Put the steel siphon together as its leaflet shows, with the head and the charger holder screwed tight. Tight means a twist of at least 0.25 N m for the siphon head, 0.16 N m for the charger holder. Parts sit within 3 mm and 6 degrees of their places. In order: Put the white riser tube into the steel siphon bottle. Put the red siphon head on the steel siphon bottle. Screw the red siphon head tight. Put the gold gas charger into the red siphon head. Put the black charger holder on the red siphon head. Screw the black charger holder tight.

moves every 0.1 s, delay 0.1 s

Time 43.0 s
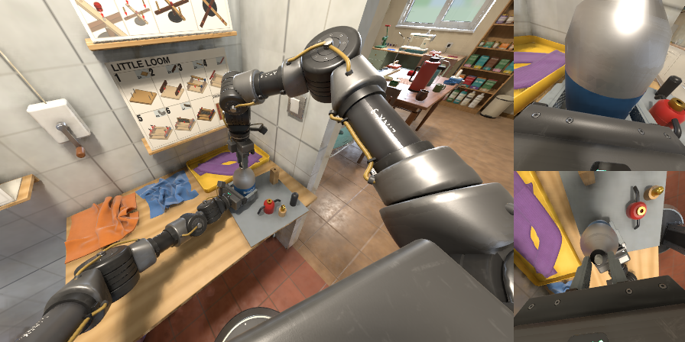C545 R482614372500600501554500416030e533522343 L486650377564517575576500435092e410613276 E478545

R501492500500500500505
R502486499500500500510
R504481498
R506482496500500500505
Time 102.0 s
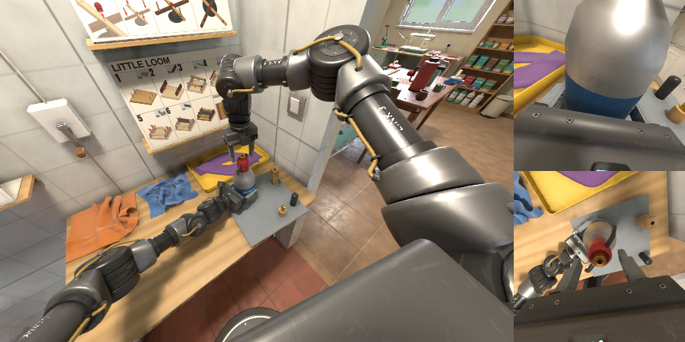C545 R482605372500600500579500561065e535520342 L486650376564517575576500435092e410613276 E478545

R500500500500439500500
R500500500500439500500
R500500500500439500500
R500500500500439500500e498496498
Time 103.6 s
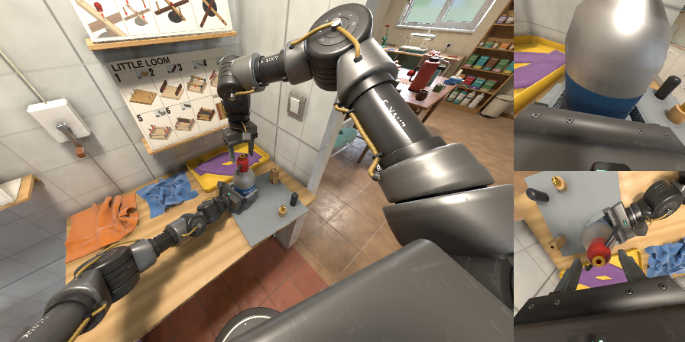C545 R482605372500600500421500439065e533515340 L486650376564517575576500435092e410613276 E478545

R500500500500438500500e501500500
R500500500500438500500
R500500501500439500500e501500500
R500500501500439500500e501502501
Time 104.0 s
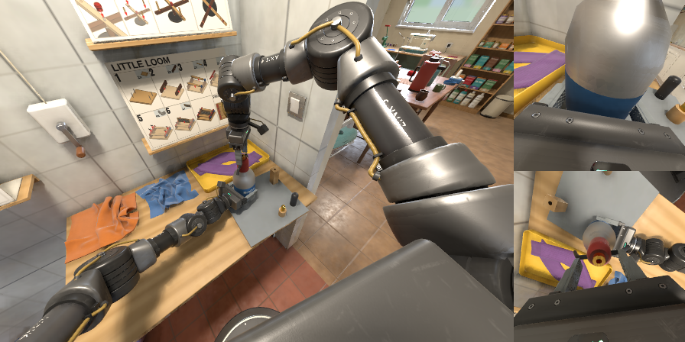C545 R482605372500600501501501400065e533514340 L486650376564517575576500435092e410613276 E478545

R500500500499439500500
R500500500500439500500e500500500
R500500499500438500500
R500502500500447500500
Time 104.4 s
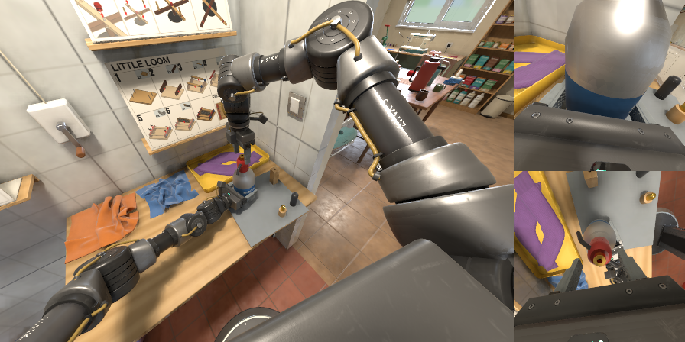C545 R482605372500600500573500431065e533514340 L486650376564517575576500435092e410613276 E478545

R500505501500460500500
R500510500499475500500
R500516499499486500500
R500518500500493500500
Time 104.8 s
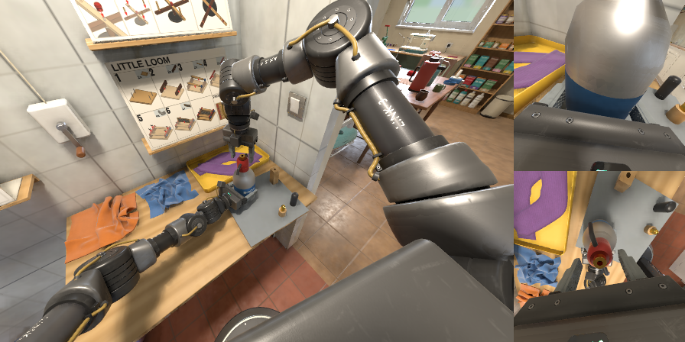C545 R482607372500600500594500465065e532513339 L486650376564517575576500435092e410613276 E478545

R500517500
R500513500
R500510500500500500500
R500506501
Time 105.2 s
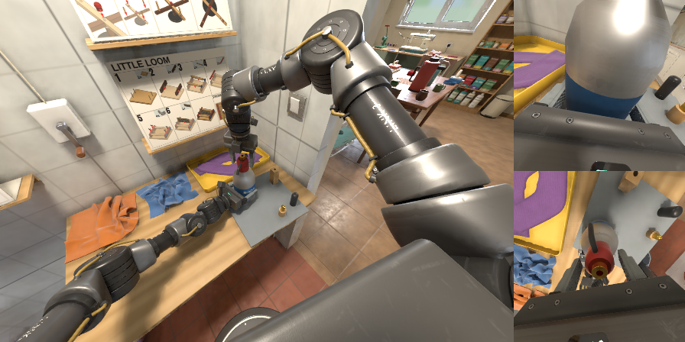C545 R482613372500600500595500469065e531517340 L486650376564517575576500435092e409613276 E478545

hold
hold
R500500500500500500497
hold
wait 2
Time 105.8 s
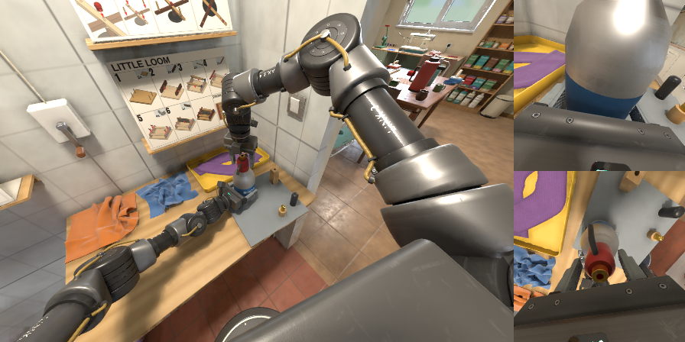C545 R482614372500600500595500469062e531518341 L486650376564517575576500435092e410613276 E478545

R500500500500500500497
hold
R500500500500500500497
hold
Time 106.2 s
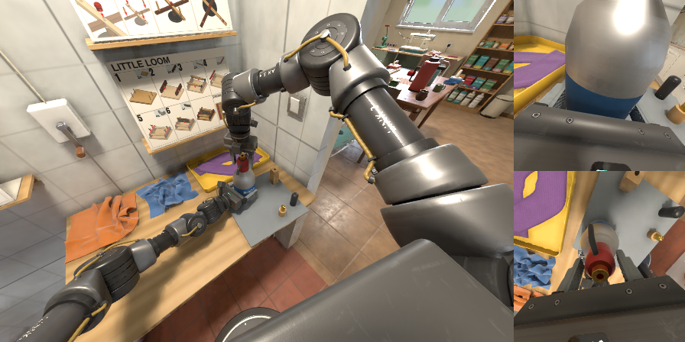C545 R482614372500600500595500469056e531518341 L486650376564517575576500435092e409613276 E478545

R500500500500500500497
hold
R500500500500500500497
hold
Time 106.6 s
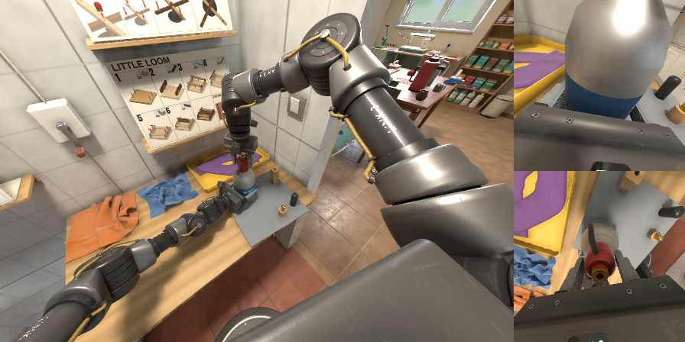C545 R482614372500600500595500469050e531518341 L486650376564517575576500435092e409613276 E478545

R500500500500500500497
hold
R499500501500500500497
hold
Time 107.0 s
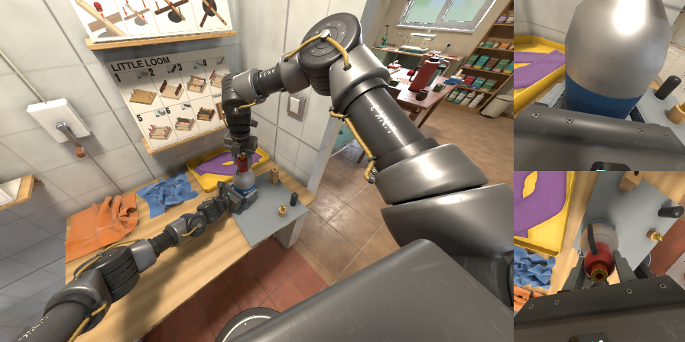C545 R482614372500600500595500469048e531518341 L486650376564517575576500435092e409613276 E478545

R499500501500500500497
hold
R500500500500500500497
hold
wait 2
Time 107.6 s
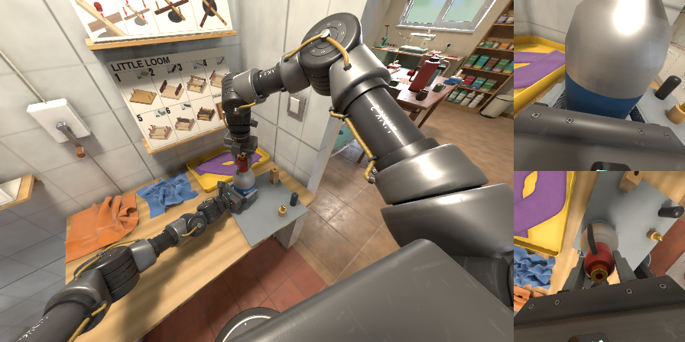C545 R482614372500600500595500469048e531518341 L486650376564517575576500435092e409613276 E478545

R499500501500508500500
R499500501500516500500
R500500501500522500500
R500500501500523500500
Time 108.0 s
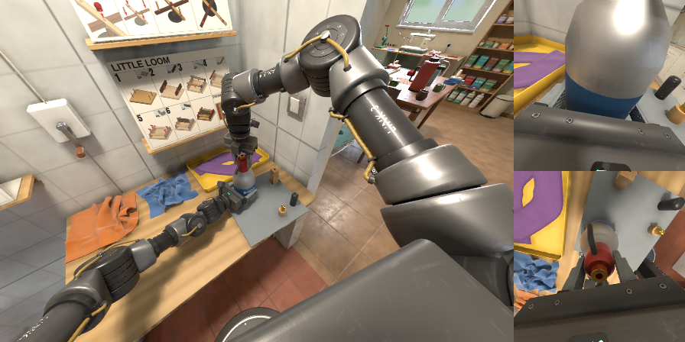C545 R482614372500600500588500453048e531519341 L486650376564517575576500435092e409613276 E478545

R500500501500523500500
R500500501500522500500
R500500501500522500500
R500500501500523500500
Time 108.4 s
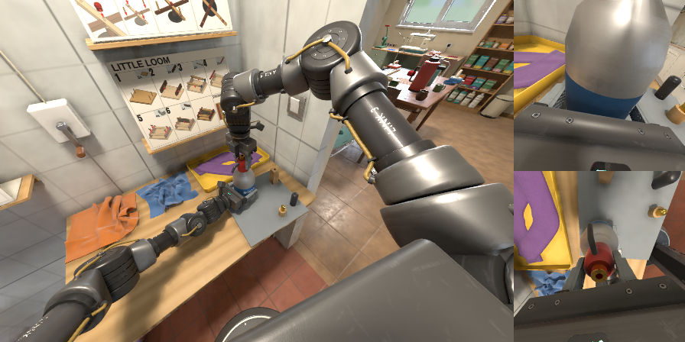C545 R482614372500600500573500432048e532520342 L486650376564517575576500435092e409613276 E478545

R500500501500522500500
R500500501500521500500
R500500501500514500500
hold
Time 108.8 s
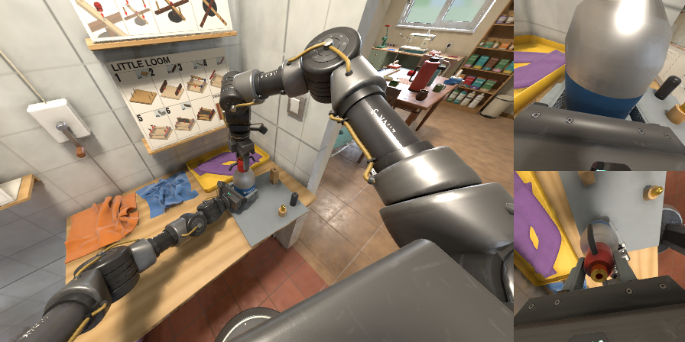C545 R482614372500600500551500414048e533522343 L486650376564517575576500435092e409613276 E478545

hold
hold
R500500501500508500500
R500500500500516500500
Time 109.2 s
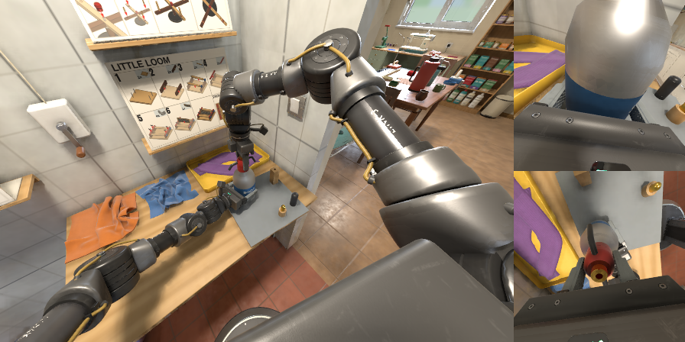C545 R482614372500600500547500412048e533523343 L486650377564517575576500435092e410613276 E478545

R500500500500522500500
R500500500500522500500
R500500501500522500500
R500500501500522500500
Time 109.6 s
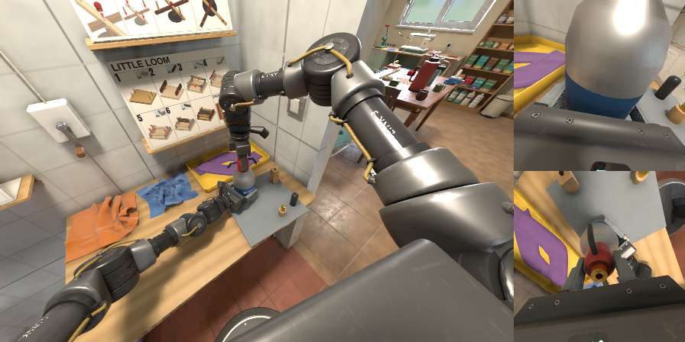C545 R482614372500600500519500402048e534525344 L486650376564517575576500435092e409613276 E478545

R500500501500522500500
R500500500500522500500
R500500500500522500500
R500500500500521500500
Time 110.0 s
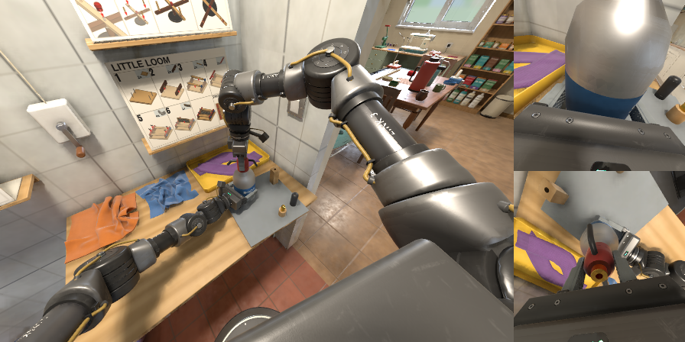C545 R482614372500600500490500401048e534527344 L486650376564517575576500435092e410613276 E478545

R500500500500514500500
hold
hold
hold
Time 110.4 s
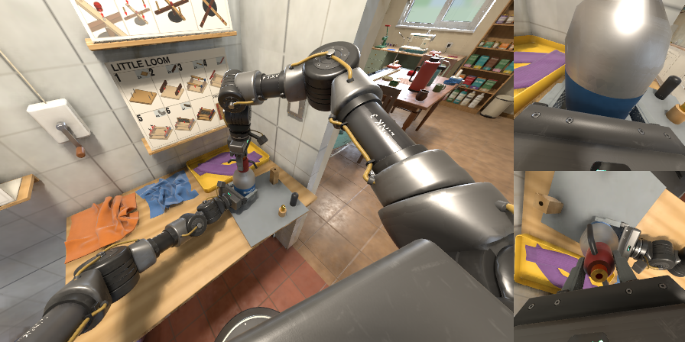C545 R482614372500600500477500403048e534527345 L486650376564517575576500435092e409613276 E478545

R500500500500508500500
R500500500500517500500e501499500
R500500500500522500500e500496499
R500500500500522500500
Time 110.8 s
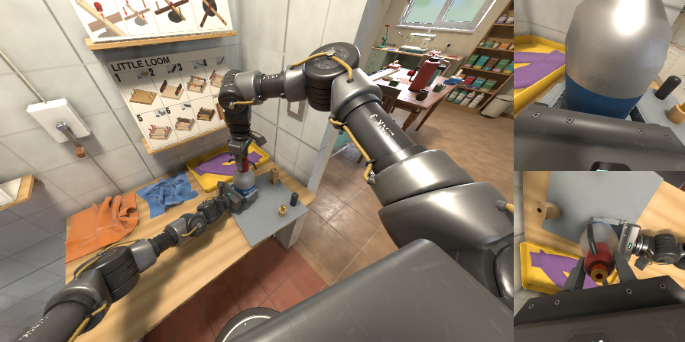C545 R482615372500600500461500408048e534527345 L486650376564517575576500435092e410613275 E478545

R500500500500522500500
R500500500500522500500
R500500500500522500500e500498499
R500500500500522500500
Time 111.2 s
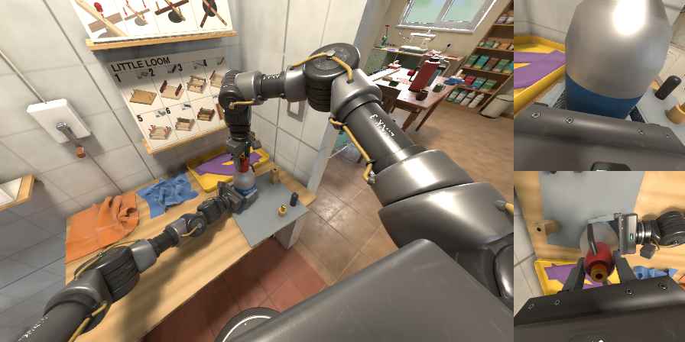C545 R482614372500600500436500423048e535528345 L486650376564517575576500435092e409613275 E478545

R500500500500522500500
R500500500500521500500
R500500500500514500500
hold
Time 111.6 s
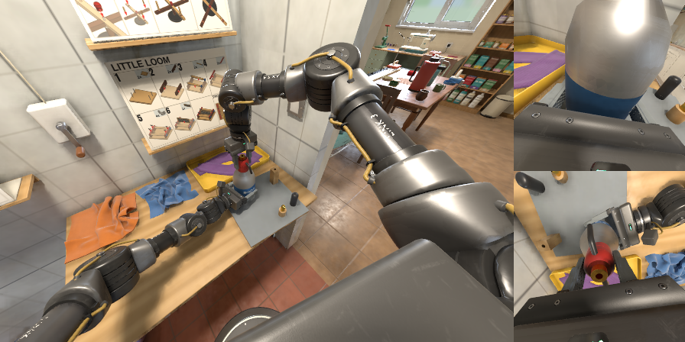C545 R482614372500600500418500442048e535528345 L486650376564517575576500435092e409613275 E478545

hold
hold
R500500500500508500500e499496499
R500500500500517500500e499493498
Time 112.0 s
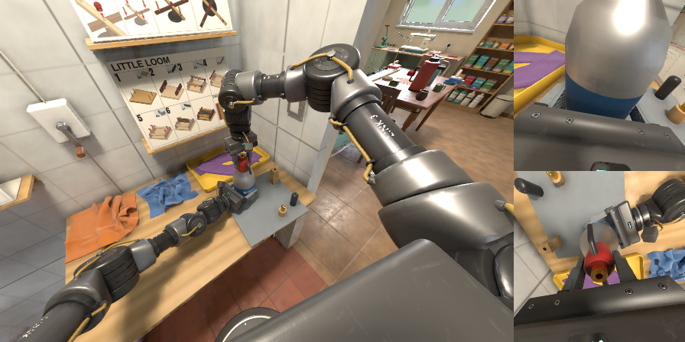C545 R482614372500600500416500445048e535528345 L486650376564517575576500435092e409613276 E478545

R500500500500522500500
R500501500500522500500
R500501500500522500500
R500501500500522500500e500500500
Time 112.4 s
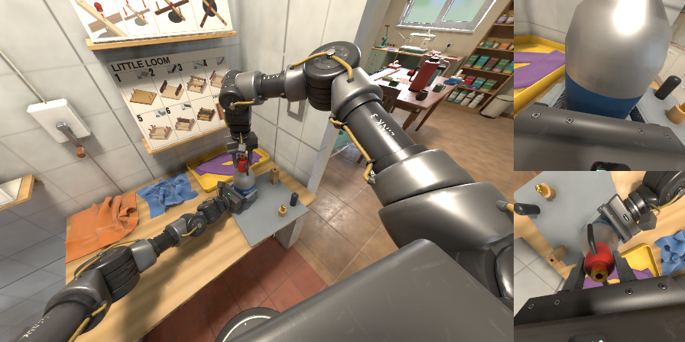C545 R482615372500600500404500472048e535528345 L486650376564517575576500435092e409613275 E478545

R500501500500523500500e499497499
R500501499500522500500
R499501499500522500500
R499501500500521500500
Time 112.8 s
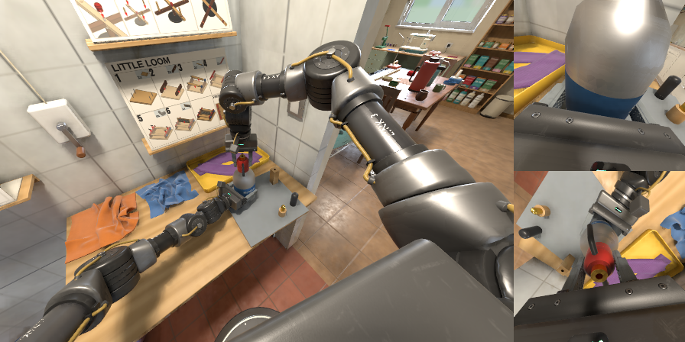C545 R482615372500600500400500501048e535527345 L486650376564517575576500435092e410613275 E478545

R499501500500514500500
R499501500500506500500
hold
hold
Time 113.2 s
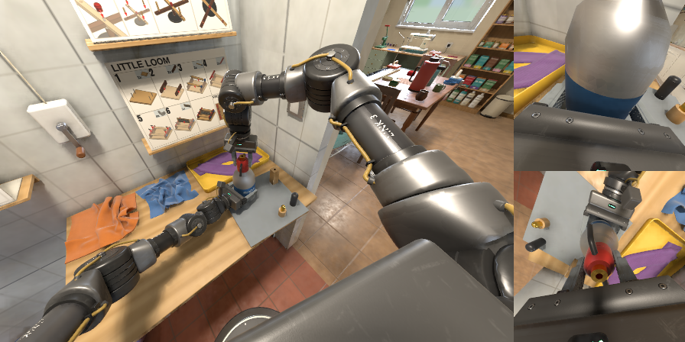C545 R482615372500600500401500514048e535528345 L486650376564517575576500435092e409613276 E478545

R499500500500508500500e498494498
R500500500500516500500
R499500499500521500500
R499500499500522500500
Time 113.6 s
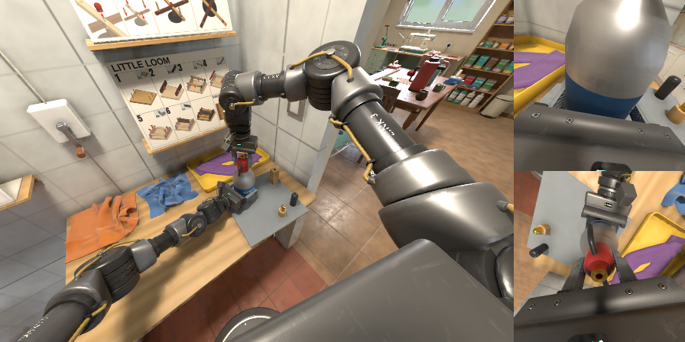C545 R482615372500600500405500530048e535528345 L486650376564517575576500435092e410613276 E478545

R499500500500523500500e499501500
R499500500500522500500
R499500500500522500500e498495498
R499500500500522500500
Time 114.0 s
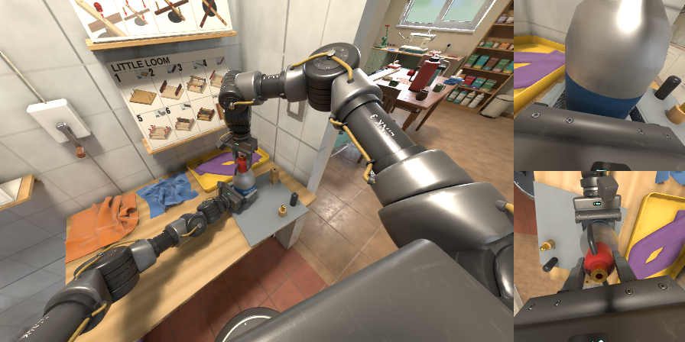C545 R482615372500600500418500557048e534528345 L486650376564517575576500435092e409613276 E478545

R499501500500522500500
R499501500500521500500
R500501500500515500500
hold
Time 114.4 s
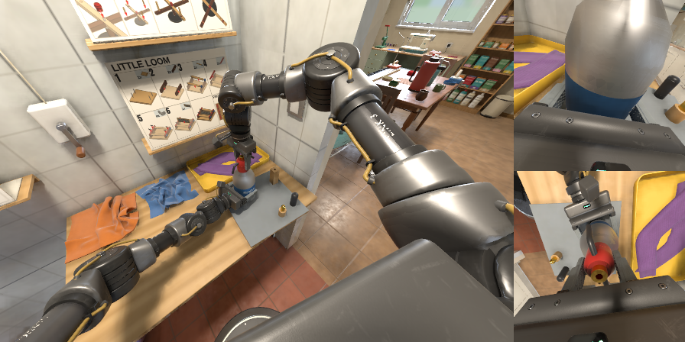C545 R482615372501600500433500575047e534528345 L486650376565517574575500434092e409613276 E478545

R499500500500502500497
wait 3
R500500500500501500497
hold
hold
R499501500500501500495
R499501501500502500500
R500501501500504500500
